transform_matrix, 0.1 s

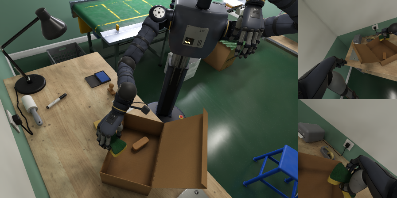R 753 -317 203, 20 5 -98, 87 -48 16, 37, tips 17 17 125, 21 70 126, 4 67 126, -13 64 123, -28 63 110. L 437 86 540, 0 0 -100, -100 0 0, 96, tips 15 12 123, 21 -106 124, 4 -106 125, -13 -107 122, -28 -104 102. Camera 1073 -217 870, -66 2 -75, -12 99 13
right matrix: 0.458 0.865 0.203 0.753 0.878 -0.476 0.048 -0.317 0.138 0.156 -0.978 0.203; gripper: 0.037; thumb: 0.017 0.017 0.125; index: 0.021 0.070 0.126; middle: 0.004 0.067 0.126; ring: -0.013 0.064 0.123; little: -0.028 0.063 0.110
left matrix: 0.000 -1.000 0.000 0.437 -1.000 0.000 0.001 0.086 -0.001 0.000 -1.000 0.540; gripper: 0.096; thumb: 0.015 0.012 0.123; index: 0.021 -0.106 0.124; middle: 0.004 -0.106 0.125; ring: -0.013 -0.107 0.122; little: -0.028 -0.104 0.102

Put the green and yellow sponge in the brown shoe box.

right matrix: 0.428 0.881 0.201 0.767 0.893 -0.446 0.058 -0.268 0.141 0.155 -0.978 0.209; gripper: 0.022; thumb: 0.015 0.025 0.124; index: 0.021 0.066 0.126; middle: 0.004 0.064 0.125; ring: -0.013 0.062 0.122; little: -0.027 0.063 0.110
left matrix: 0.000 -1.000 0.000 0.437 -1.000 0.000 0.000 0.086 0.000 0.000 -1.000 0.540
